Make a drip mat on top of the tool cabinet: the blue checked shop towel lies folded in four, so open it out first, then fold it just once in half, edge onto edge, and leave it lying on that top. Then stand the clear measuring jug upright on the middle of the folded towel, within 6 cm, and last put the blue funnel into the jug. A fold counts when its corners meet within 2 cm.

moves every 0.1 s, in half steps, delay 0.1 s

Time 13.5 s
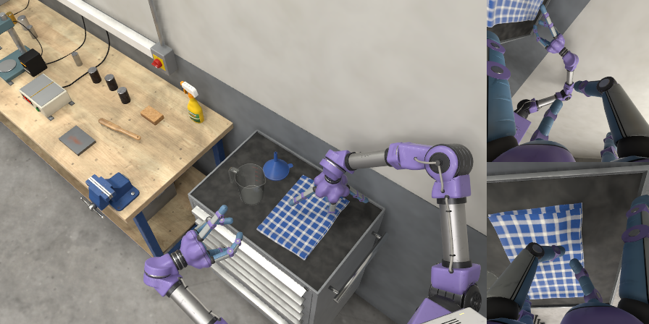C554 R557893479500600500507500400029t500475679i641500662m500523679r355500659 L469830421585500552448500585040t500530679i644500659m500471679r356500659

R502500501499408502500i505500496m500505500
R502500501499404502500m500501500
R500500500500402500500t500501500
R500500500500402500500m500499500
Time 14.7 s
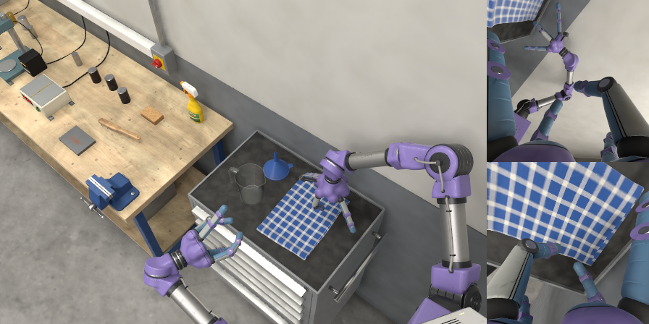C554 R557893479500600500581500558041t500470679i646500657m500531679r354500657 L469830421585500552448500585040t500530679i644500659m500471679r356500659

R500500500500404500500
R500500500500408500500
R500500500500418500500
R505504506500438500500
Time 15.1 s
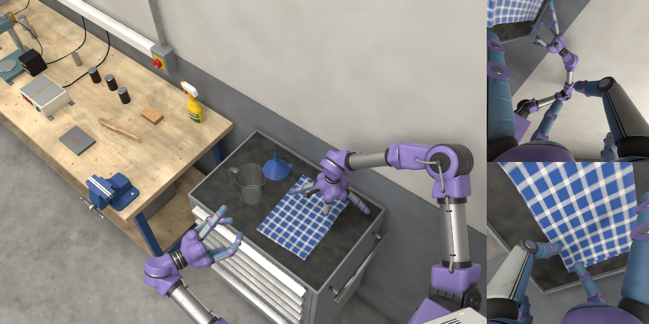C554 R557893479500600500526500597041t500470679i646500657m500531679r354500657 L470830421585500552448500585040t500530679i644500659m500471679r356500659

R515514519500468500500
R527524533
R537530545
R537532545
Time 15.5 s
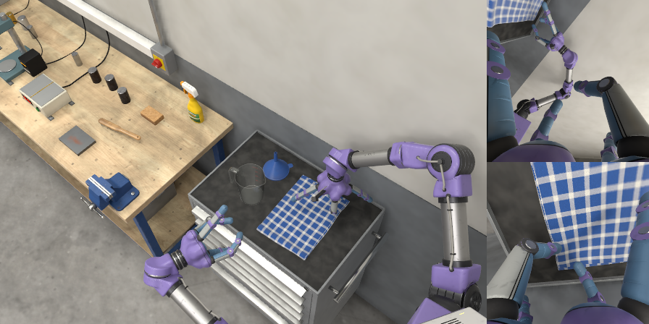C554 R561896483499600500504500600041t500470679i646500657m500531679r354500657 L469830421585500552448500585040t500530679i644500659m500471679r356500659

R525536533501500498500
R513536519
R504534507
R502526501
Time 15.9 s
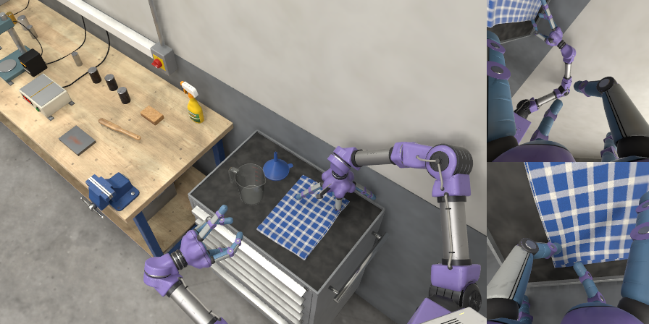C554 R565904489500600500505500600041t500470679i646500657m500531679r354500657 L469831421585500552448500585040t500530679i644500659m500471679r356500659

R500514500
hold
hold
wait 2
R500502500
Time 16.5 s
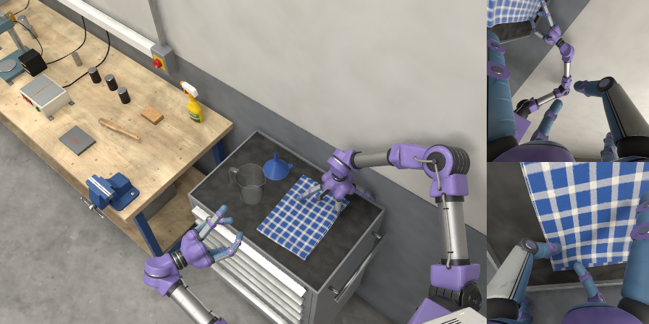C554 R566907490500600500505500600041t500470679i646500657m500531679r354500657 L470830421585500552448500585040t500530679i644500659m500471679r356500659

hold
R500504500
hold
hold
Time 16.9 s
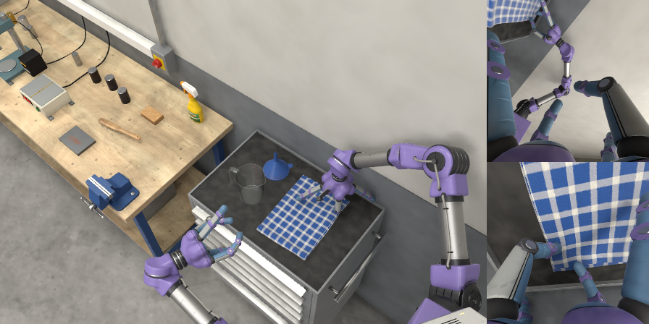C554 R566907490500600500505500600041t500470679i646500657m500530679r354500657 L470830421585500552448500585040t500530679i644500659m500471679r356500659

hold
Rt500504500m500495500
R500502500
Rt500504500m500495500
Rt500505500m500494500
Rm500494500
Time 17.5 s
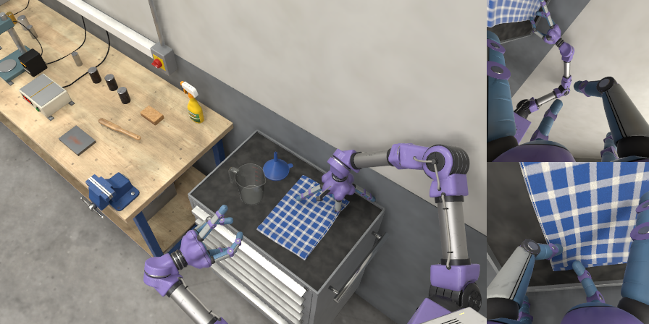C554 R566907490500600500505500600034t500473679i646500657m500527679r354500657 L470830421585500552448500585040t500530679i644500659m500471679r356500659

Rt500505500m500494500
Rt500505500m500494500
Rt500505500m500494500
Rt500505500m500494500
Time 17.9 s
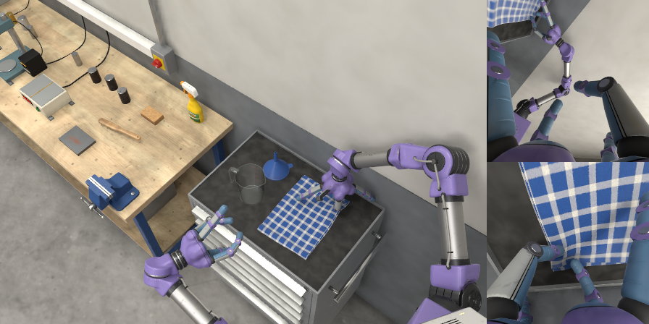C554 R566907490500600500505500600023t500478679i646500657m500521679r354500657 L469830421585500552448500585040t500530679i644500659m500471679r356500659

Rt500506499m500493499
Rt500506499m500493499
Rt500506499m500493499
Rt500505500m500494499
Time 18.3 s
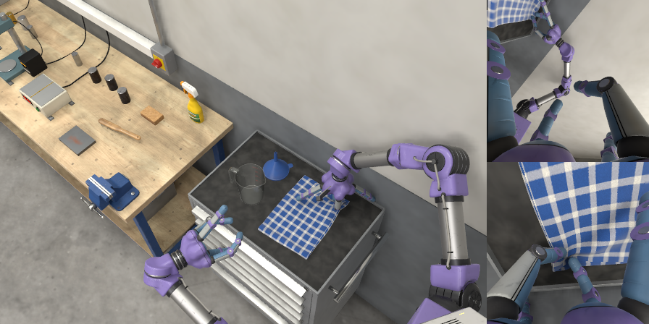C554 R566907490500600500505500600010t500484679i646500657m500514679r354500657 L469830421585500552448500585040t500530679i644500659m500471679r356500659

Rt500504500m500494499
Rt500505500m500493501
Rt500505500
Rt500506499m500494500
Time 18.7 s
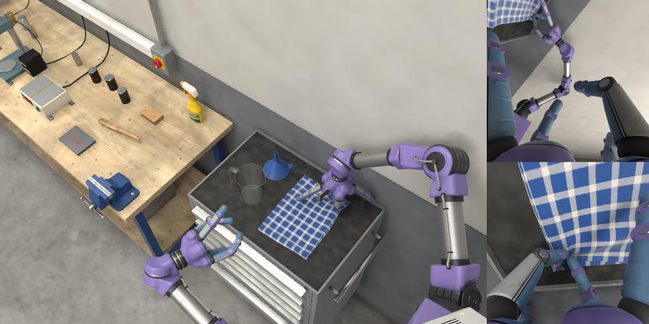C554 R566907490500600500505500600000t500489679i646500657m500509680r354500657 L469830421585500552448500585040t500530679i644500659m500471679r356500659

Rt500507500m500499498
R501504498t500506496i499500501m500492496r501500501
Rt500511493i495500504m500483492r506500505
R500502500t500514490i493500506m500476488r507500506
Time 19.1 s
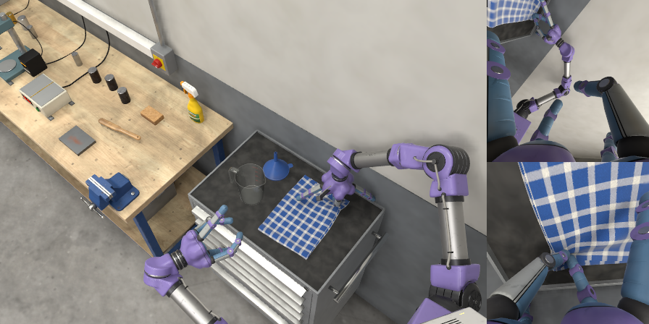C554 R565907490500600500505500600000t500492681i646500657m500507681r354500657 L470830421585500552448500585040t500530679i644500659m500471679r356500659

Ri492500506m500476487r508500506
Ri492500506r508500506
Ri492500506r508500506
Ri492500505r508500505
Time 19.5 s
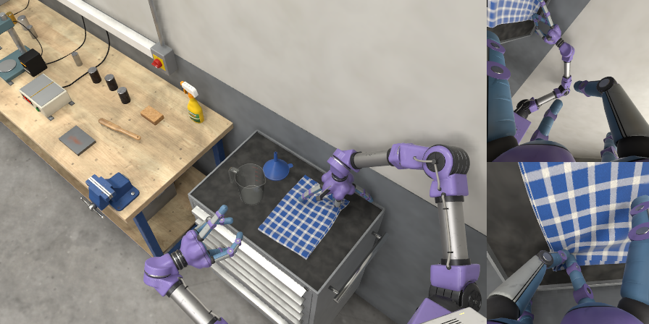C554 R565907490500600500505500600000t500491680i638500664m500505681r363500664 L470830421585500552448500585040t500530679i644500659m500471679r356500659

Ri492500505r508500505
Ri492500505r508500505
R499494498i492500505r508500505
R492476493i491500505r509500505
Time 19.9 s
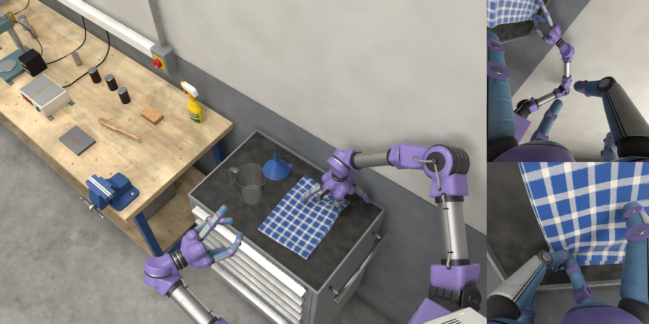C554 R565907490500600500505500600000t500491680i628500670m500504681r372500671 L470830421585500552448500585040t500530679i644500659m500471679r356500659

R485458489i491500504r508500504
R481446486i493500503r506500503
R483448486i495500502r504500502
R485454489r503500501
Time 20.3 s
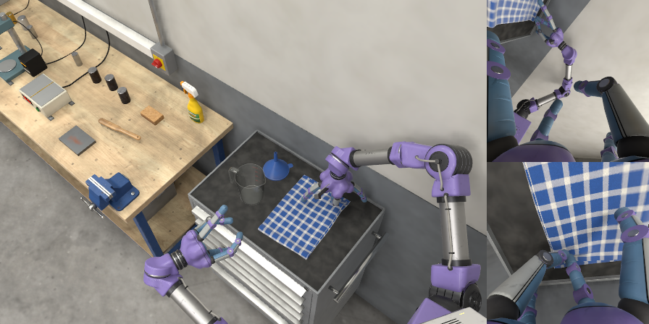C554 R563899487500600500505500600000t500491680i618500676m500504681r382500676 L469830421585500552448500585040t500530679i644500659m500471679r356500659

R488466492
R493484496t500506497i508500496m500497495r492500496
R498496499t500505497i516500492m500498495r484500492
R500500500500502500500t500503498i519500490m500500496r481500489
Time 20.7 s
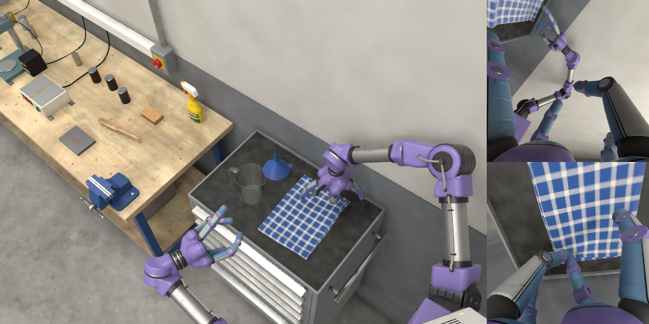C554 R560892486500600500505500600000t500491680i617500676m500505682r383500676 L470830421585500552448500585040t500530679i644500659m500471679r356500659

Ri516500490m500497496r484500490
Rt500502498m500494496
Rt500503498i502500498m500493496r498500498
R502502501500502500500t500501499m500494497
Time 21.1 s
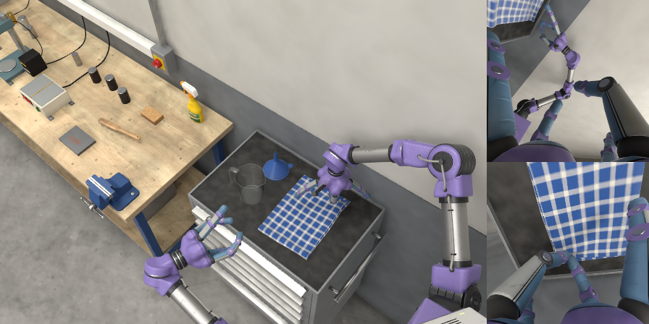C554 R560892486500600500506500600000t500493679i637500665m500509680r362500664 L470830421585500552448500585040t500530679i644500659m500471679r356500659

R508506502500508500500t500493500i502500498m500503498r498500498
R512512502500516500500t500483501i507500494m500515499r492500494
R518518501499524502500t500481502i509500493m500521500r491500493
R522520503500530500500t500484501m500518501
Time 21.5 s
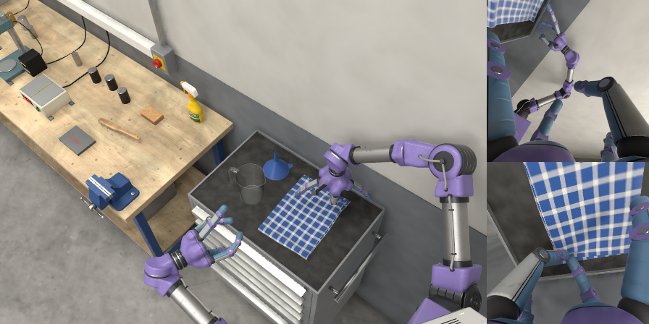C554 R562893486500600500512500599005t500487678i639500663m500511678r360500663 L469830421585500552448500585040t500530679i644500659m500471679r356500659

R522522503500532500500t500492500m500510501r497500497
R520522502500528500500t500497499m500503500
R516524501500522500500
R512526502500516500500
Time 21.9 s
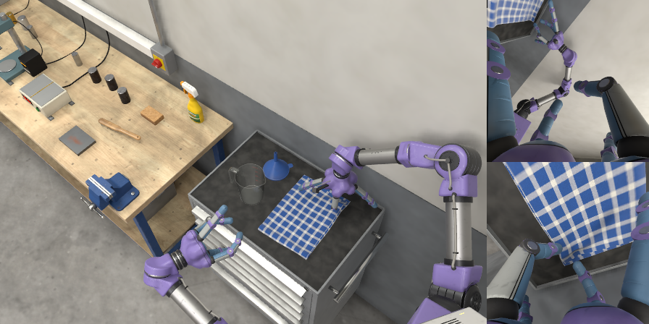C554 R566898486500600500533500594038t500471679i646500658m500529679r355500658 L469830421585500552448500585040t500530679i644500659m500471679r356500659

R506528500500508500500t500501500m500499500
R502528501500504500500
R500528500
R500524500
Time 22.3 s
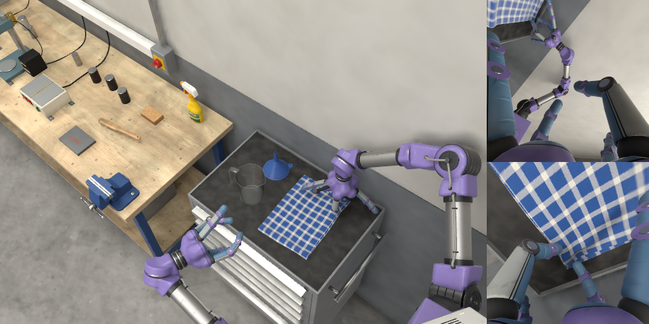C554 R568903486500600500540501591036t500472679i646500658m500528679r354500657 L470830421585500552448500585040t500530679i644500659m500471679r356500659

hold
hold
R500500500
hold
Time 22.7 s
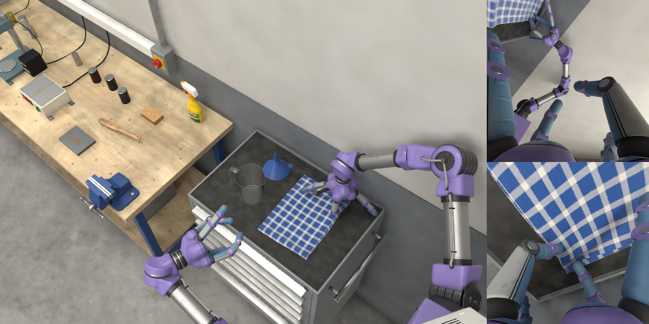C554 R568907486500600500540500591036t500472679i646500658m500528679r354500657 L470830421585500552448500585040t500530679i644500659m500471679r356500659

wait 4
R500502500
hold
R500502500
R500502500
hold
R500502500
hold
hold
Rt500504500m500495500
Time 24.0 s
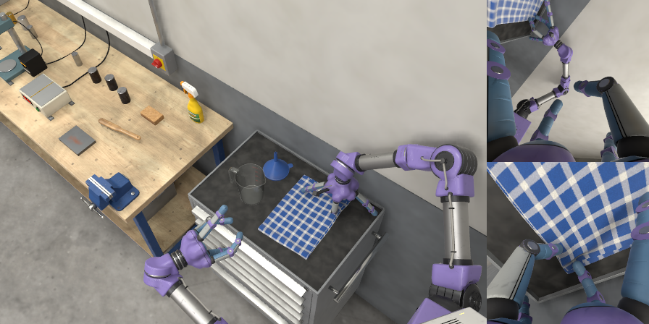C554 R568907486500600500540500591035t500472679i646500658m500528679r354500657 L470830421585500552448500585040t500530679i644500659m500471679r356500659

hold
Rt500505500m500495500
Rt500505500m500495500
Rt500505500m500495500
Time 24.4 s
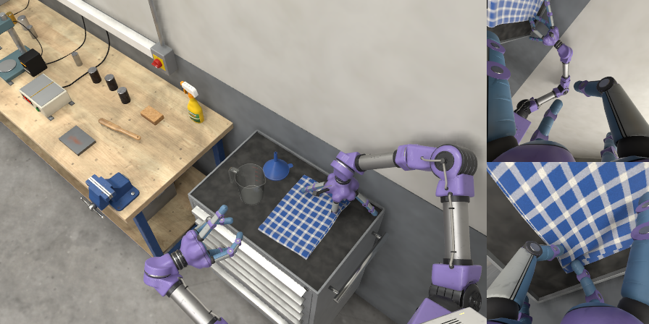C554 R568907486500600500540500591027t500477679i646500658m500523679r354500657 L470830421585500552448500585040t500530679i644500659m500471679r356500659

Rt500505500m500495500
Rt500505500m500494500
Rt500506500m500494500
Rt500506499m500494499
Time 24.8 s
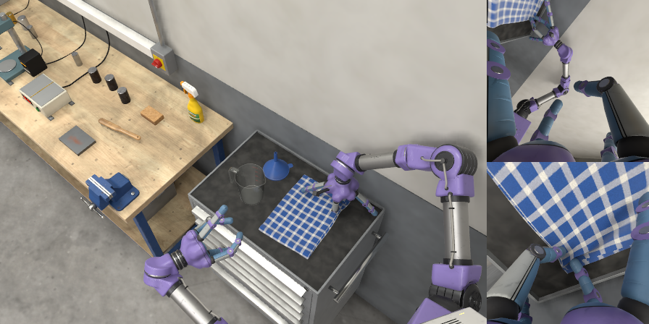C554 R568907486500600500540500591018t500481679i646500658m500519679r354500657 L470830421585500552448500585040t500530679i644500659m500471679r356500659

Rt500507499m500493499
Rt500507499m500493499
hold
Rt500501499m500494499
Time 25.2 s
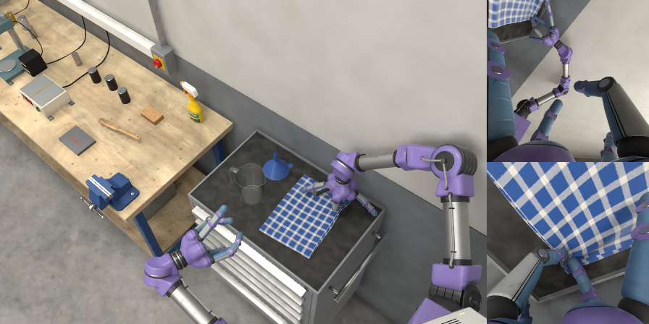C554 R568907486500600500540500591005t500487680i646500658m500512680r354500657 L469830421585500552448500585040t500530679i644500659m500471679r356500659

R500502500m500492501
Rm500492501
R500502500t500504499m500492499
Rt500509496i497500503m500490492r503500503
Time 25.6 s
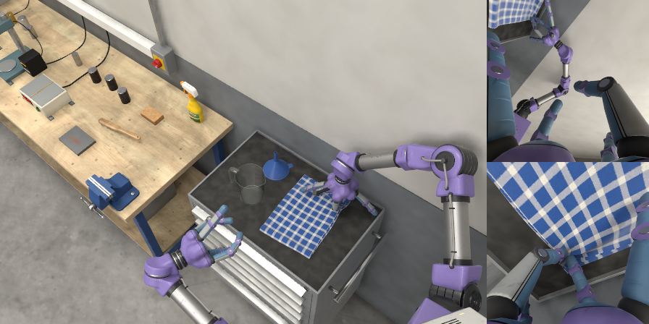C554 R568906487500600500541500591002t500486680i646500658m500507682r354500657 L470830421585500552448500585040t500530679i644500659m500471679r356500659

R500502500t500515493i493500506m500484487r507500506
R501502498t500516491i493500506m500480484r508500506
Ri492500506m500478485r508500506
Ri492500506r508500506
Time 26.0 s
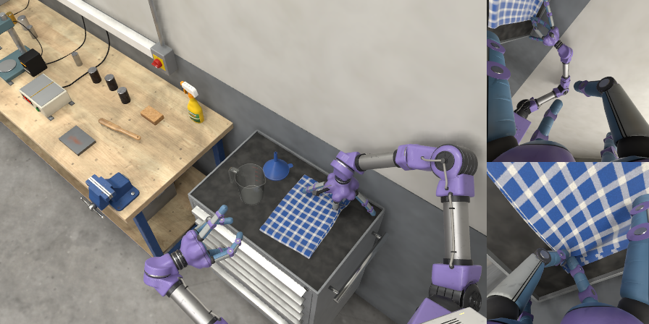C554 R568907486500600500540500591000t500491678i640500663m500509681r361500663 L469830421585500552448500585040t500530679i644500659m500471679r356500659

Ri492500506m500477486r508500505
Ri492500505r508500505
R498492499i492500505r508500505
R493476496i492500505r508500505
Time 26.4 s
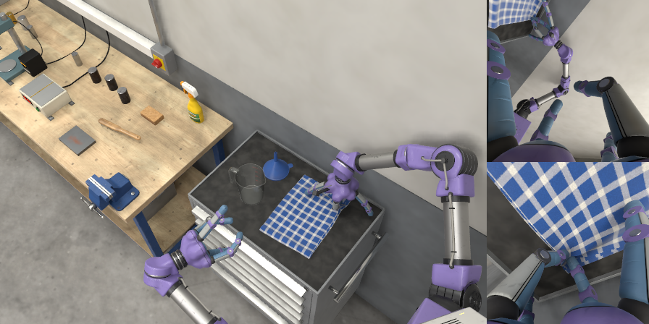C554 R568906486500600500540500591000t500491678i630500670m500509681r370500669 L469830421585500552448500585040t500530679i644500659m500471679r356500659

R488458492i492500505r508500504
R484450491r508500504
R484450491i497500502r507500504
R486454491r505500503
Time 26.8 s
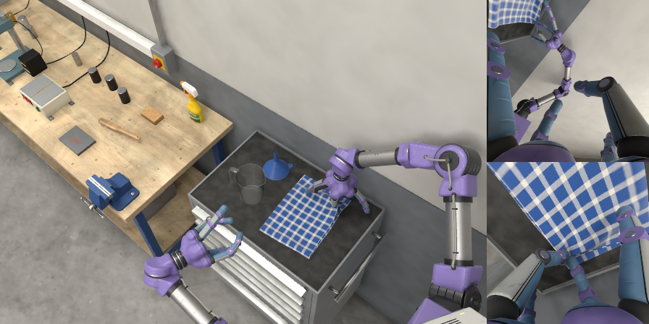C554 R565898485500600500540500591000t500491678i622500675m500509681r380500674 L470830421585500552448500585040t500530679i644500659m500471679r356500659

R490464493501500498500r504500502
R495482496i501500499
R498496499
hold
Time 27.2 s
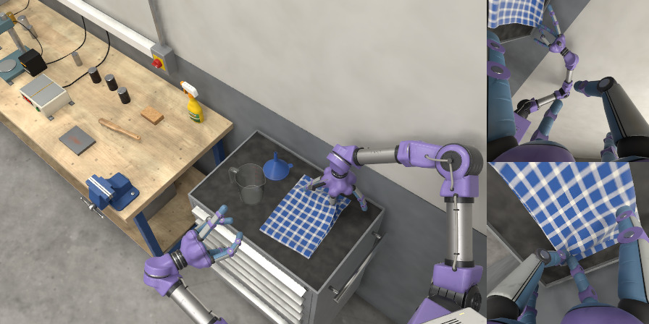C554 R563892484500600500541499591000t500491678i621500675m500509681r385500677 L469830421585500552448500585040t500530679i644500659m500471679r356500659

Ri498500501
Ri497500501
hold
Ri498500501
Ri497500501
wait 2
Ri499500500
R500498500
R495490494498506501500
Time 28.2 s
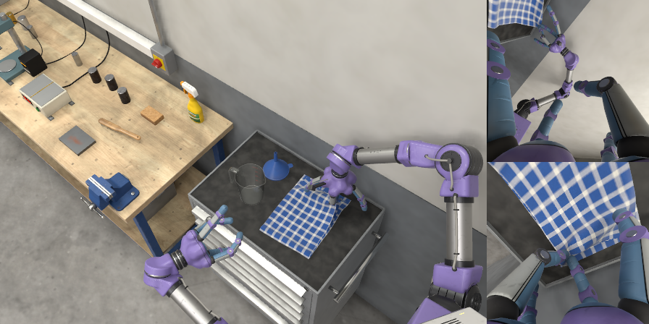C554 R563892484500600500541500591000t500491678i616500677m500509681r385500677 L470830421585500552448500585040t500530679i644500659m500471679r356500659

R490480491498514501500
R484468485496524501500
R479460479495530503500
R476454476494534505500
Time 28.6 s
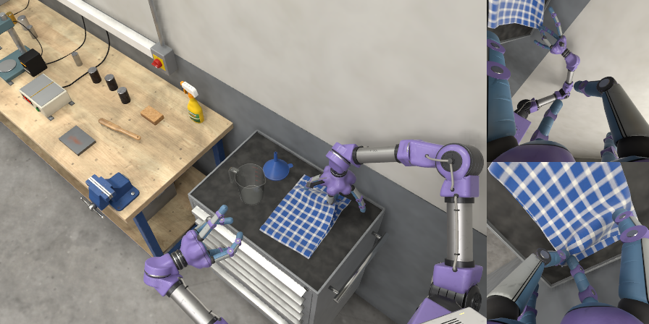C554 R562888482500600498549501587000t500491678i616500677m500509681r385500677 L470830421585500552448500585040t500530679i644500659m500471679r356500659

R476452476493536504500
R475452478491536503500
R475454478491536503500
R476456476490534505500
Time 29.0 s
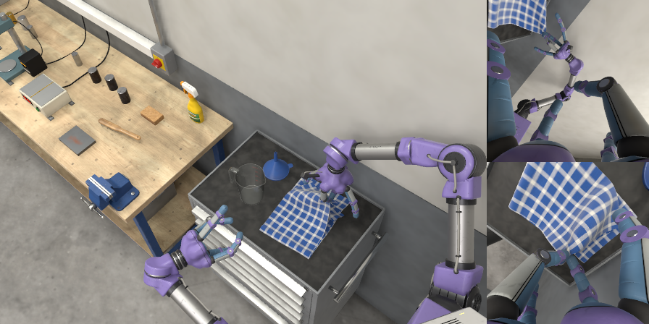C554 R556878477496600494570507571000t500491678i616500677m500509681r385500677 L469830421585500552448500585040t500530679i644500659m500471679r356500659

R474458477489534507500
R474462477488534507500
R473464479486534506500
R472470481485532508500
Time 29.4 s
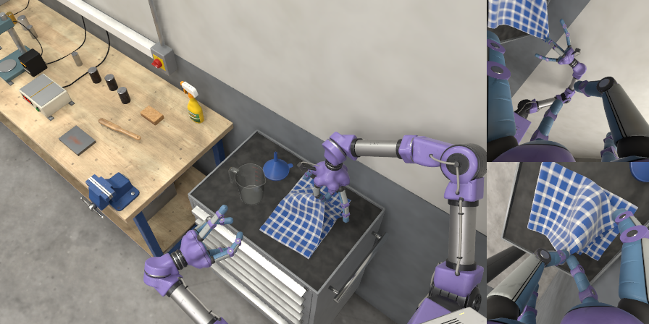C554 R551869471490599489585514550000t500491678i616500677m501509681r385500677 L470830421585500552448500585040t500530679i644500659m500471679r356500659

R472476483484532510500
R471480485483532509500
R471482485483532509500
R471484485481530509500
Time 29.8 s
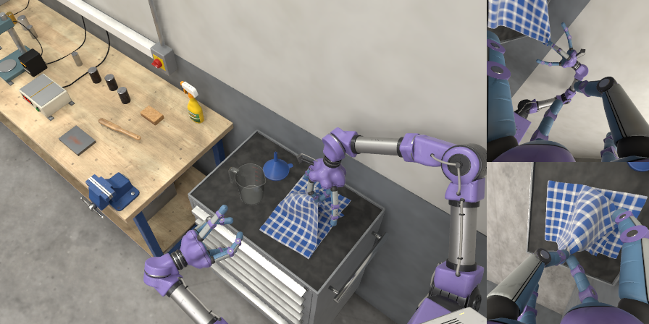C554 R544863467481596481594523526000t500491678i616500677m501509681r385500677 L470830421585500552448500585040t500530679i644500659m500471679r356500659

R471486485481530509500
R471488487478530510500
R471488487478528510500
R472486487478526510500
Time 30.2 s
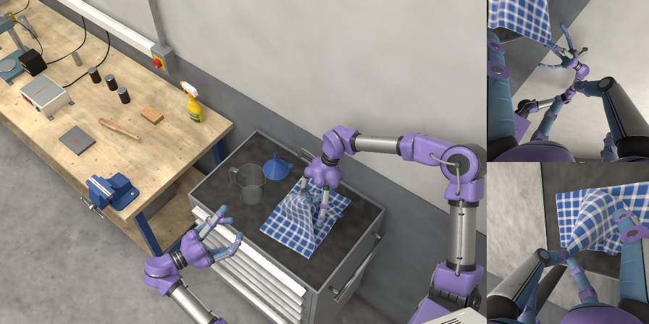C554 R538860464470592473595531501000t500490679i616500677m501509681r385500677 L469830421585500552448500585040t500530679i644500659m500471679r356500659

R473486485478526510500
R473488485478526510500
R473488485476526509500
R471488485476524511500
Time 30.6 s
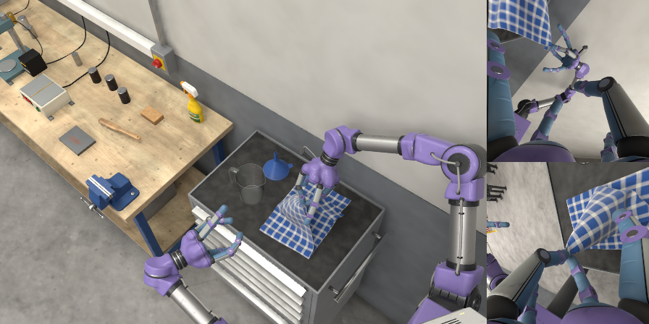C554 R531857460459584466591535477000t500490679i616500677m501509681r385500677 L470830421585500552448500585040t500530679i644500659m500471679r356500659

R471486485476524511500
R473486485474524511500
R471486485473524513500
R471488485473524513500
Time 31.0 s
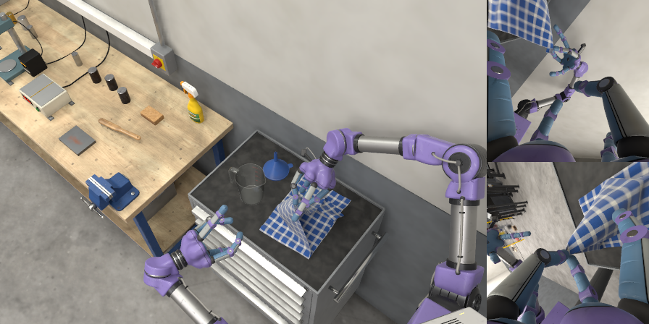C554 R525854457447574460582535455000t500490679i616500677m501509681r385500677 L470830421585500552448500585040t500530679i644500659m500471679r356500659

R473488485473524513500
R473488485475522513500
R471488485476522511500
R471488485474522511500
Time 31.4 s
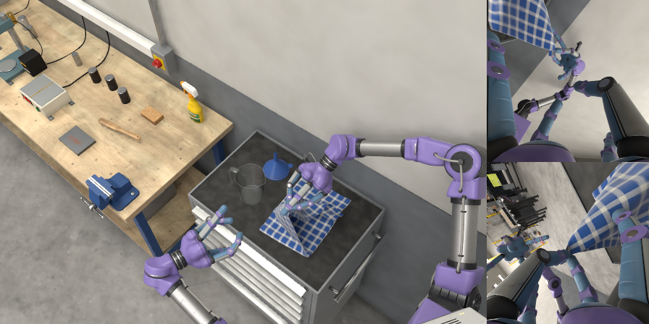C554 R518851454434561457570531436000t500490679i616500677m501509681r385500677 L470830421585500552448500585040t500530679i644500659m500471679r356500659

R471488485474524511500
R471488485474524511500
R472486483474524509500
R472486483473524506500
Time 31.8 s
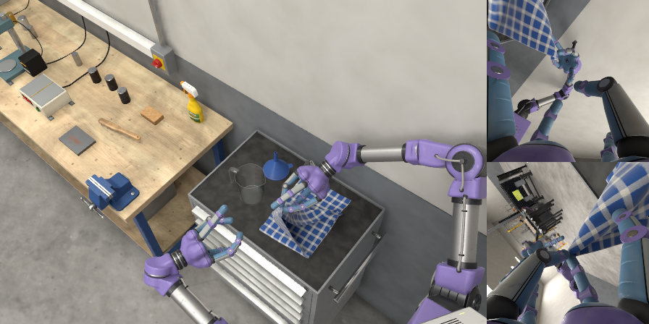C554 R512847451423548459556521420000t500490679i616500677m501509681r385500677 L470830421585500552448500585040t500530679i644500659m500471679r356500659

R472486483473524506500
R473488485478522504500
R476490484480520502500
R481492488483516501500
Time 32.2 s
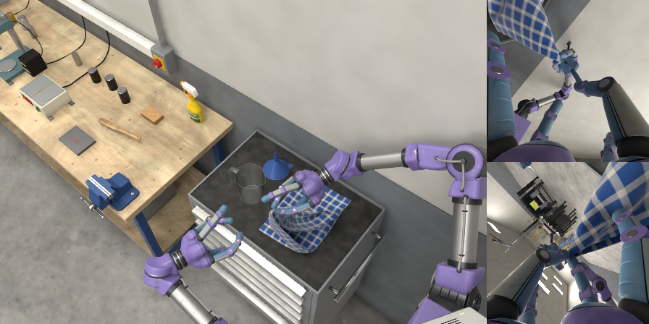C554 R505844447415538464541507409000t500490679i616500677m501509681r385500677 L470830421585500552448500585040t500530679i644500659m500471679r356500659

R488494492487512500500
hold
R498498499
hold
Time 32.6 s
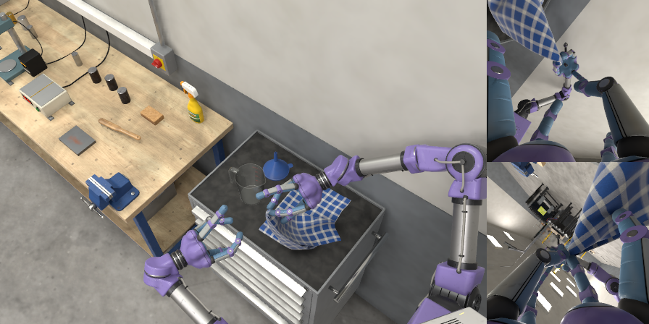C554 R502843446412535469533498406000t500490679i616500677m502508681r385500677 L470830421585500552448500585040t500530679i644500659m500471679r356500659

hold
hold
R500500500500502500500
hold
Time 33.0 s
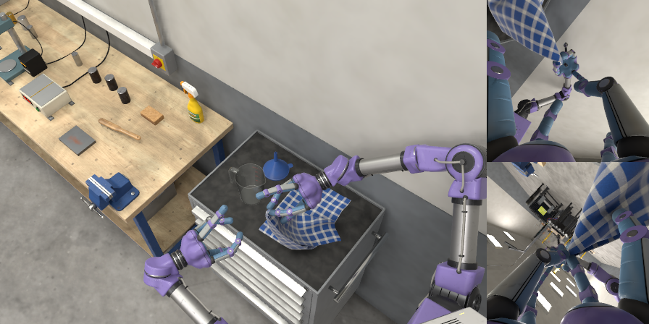C554 R502843446412535469533499406000t500490679i616500677m502508681r385500677 L470830421585500552448500585040t500530679i644500659m500471679r356500659

hold
L500500500501500502500t500498500i502500498m500502500r498500498
R500500500494502498500 L501502502507500504500t500494500m500505500
R500500500487504496500 L505502506512500508500m500505500
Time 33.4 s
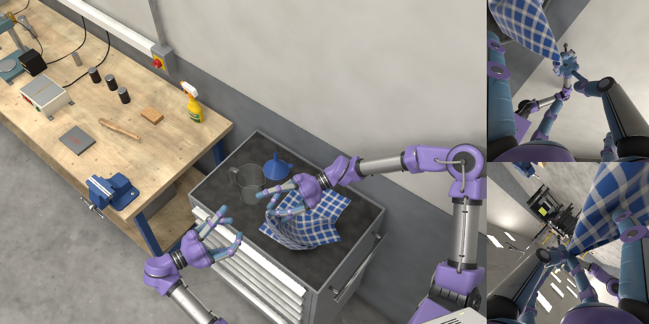C554 R502843446411535469532498405000t500490679i616500677m502508681r385500677 L469831421585500552448499585038t500529679i644500660m500471679r356500660

R500500500477506493500 L507506511519500514500t500494500m500506500
R500500500471508491500 L507506512526500518500t500499499m500502499
R500500500469510491500 L508506515530500520500t500493496i501500499m500510495r499500499
R500500500469510491500 L508506515530500520500t500499499i503500497m500501499r497500497
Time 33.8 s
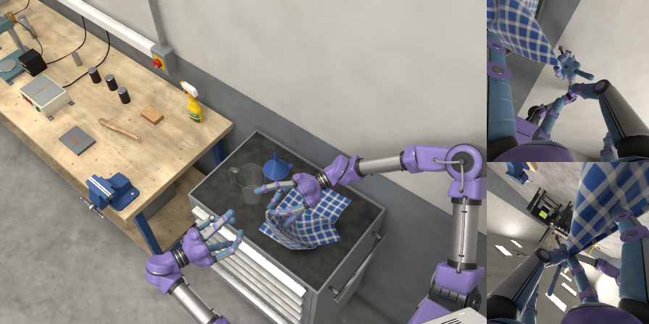C554 R502843446412534468526480406000t500490679i616500677m502508681r385500677 L471832423585501552449480584027t500523679i643500660m500477679r357500660

R500500500467510490500 L509506513529502521500t500493498i501500499m500510496r499500499
R500500500467510490500 L509506513529502521500t500488494i499500501m500518490r501500501
R500500500468510488500 L509506513529502521500t500481489i495500504m500527483r505500504
R500500500468510488500 L508508515529500521500t500487492i492500506m500518488r508500506
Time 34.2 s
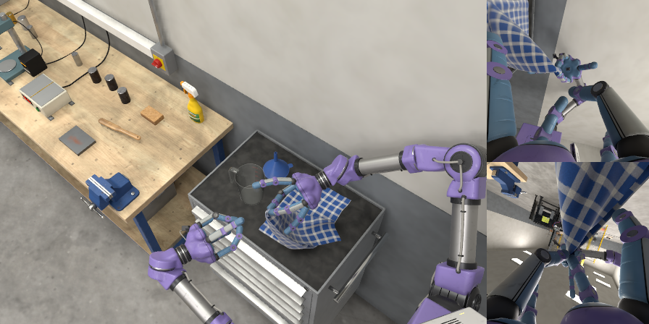C554 R502843446412533467517457412000t500490679i616500677m502508681r385500677 L473833426586503551455455577001t500512673i641500662m500492671r359500662

R500500500467510490500 L508506515529500521500t500509506i505500496m500488508r496500496
R500500500467510490500 L508508515529502521500t500512507i509500492m500483510r491500492
R500500500470510489500 L509506513529502521500
R500500500470508489500 L509506513529502521500r495500496
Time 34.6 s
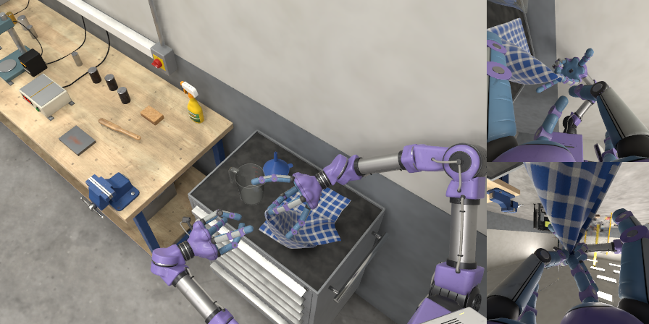C554 R502843446412533466508438422000t500490679i616500677m502508681r385500677 L474835429586505552464435567009t500516677i642500661m500487675r359500662

R500500500467508490500 L509506513528502523500t500501500i505500496m500498501
R499500502467510490500 L508506515528502523500
R500500500468510488500 L508508515528502523500i504500497
R500500500468510488500 L509506513529502521500i501500499
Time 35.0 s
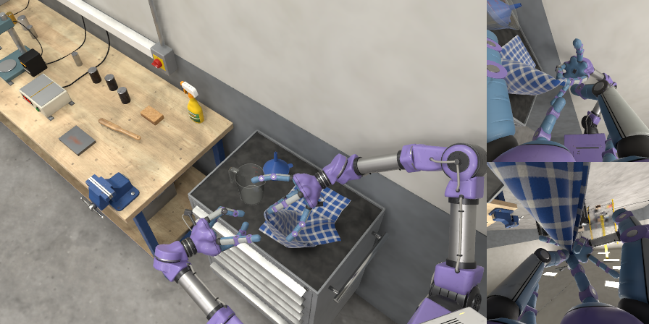C554 R502843446412532464497421438000t500490679i616500677m502508681r385500677 L476836432585508551477417551022t500521678i645500658m500479679r353500657

R500500500468510488500 L509506513529502521500
R500500500468508488500 L508508515526502523500
R500500500470508489500 L508506515526502523500
R500500500469508491500 L508506515528504523500
